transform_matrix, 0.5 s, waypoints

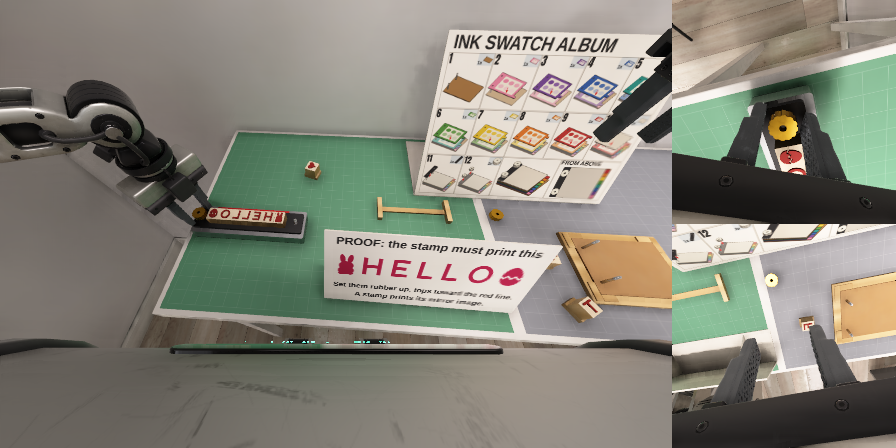R 355 -372 241, 0 0 -100, -3 -100 0, 47. L 363 282 46, 0 0 -100, 86 -52 0, 34. Base. Head 0 59. Camera 108 0 421, 52 0 -86, 0 -100 0
right matrix: 1.000 -0.027 -0.001 0.355 -0.027 -1.000 0.004 -0.372 -0.001 -0.004 -1.000 0.241; gripper: 0.047
left matrix: 0.515 0.857 -0.002 0.363 0.857 -0.515 0.003 0.282 0.002 -0.003 -1.000 0.046; gripper: 0.034
base: 0.000 0.000 0.000
head: 0.001 1.029

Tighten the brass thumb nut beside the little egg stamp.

right matrix: 1.000 -0.025 0.000 0.355 -0.025 -1.000 0.000 -0.372 0.000 0.000 -1.000 0.241
left matrix: -0.311 0.950 -0.003 0.359 0.950 0.311 0.000 0.282 0.001 -0.003 -1.000 0.046
